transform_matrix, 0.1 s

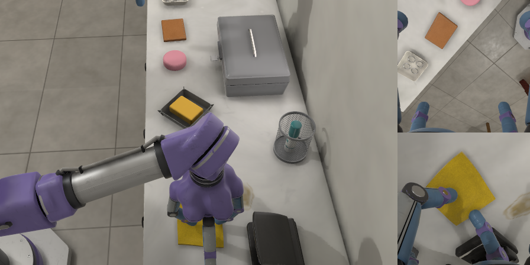R 681 -385 831, 0 0 -100, 96 -29 0, 34, tips 0 -27 179, 146 0 157, 0 26 179, -146 0 158. L 738 224 1023, 0 0 -100, -36 -93 0, 195, tips 0 110 179, 110 0 179, 0 -110 179, -110 0 179. Camera 536 -744 1650, 20 56 -80, 94 -34 0
right matrix: 0.286 0.958 0.004 0.681 0.958 -0.286 -0.004 -0.385 -0.002 0.005 -1.000 0.831; gripper: 0.034; thumb: 0.000 -0.027 0.179; index: 0.146 0.000 0.157; middle: 0.000 0.026 0.179; ring: -0.146 0.000 0.158
left matrix: 0.934 -0.357 0.000 0.738 -0.357 -0.934 -0.001 0.224 0.001 0.000 -1.000 1.023; gripper: 0.195; thumb: 0.000 0.110 0.179; index: 0.110 0.000 0.179; middle: 0.000 -0.110 0.179; ring: -0.110 0.000 0.179

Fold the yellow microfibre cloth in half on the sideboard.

right matrix: 0.285 0.958 -0.018 0.661 0.959 -0.285 0.003 -0.379 -0.002 -0.018 -1.000 0.831; gripper: 0.035; middle: 0.000 0.027 0.179
left matrix: 0.934 -0.357 0.001 0.738 -0.357 -0.934 0.000 0.224 0.000 0.000 -1.000 1.023
